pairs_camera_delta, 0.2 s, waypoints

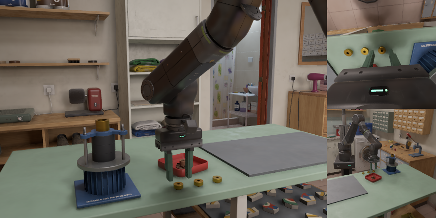R 40 168 708, 2 99 15, -94 7 -34, 42. Camera 318, -1 -99 -16

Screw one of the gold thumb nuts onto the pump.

position x=+0 y=+3 z=+0 rotation rx=+0.1 ry=+0.0 rz=+0.0
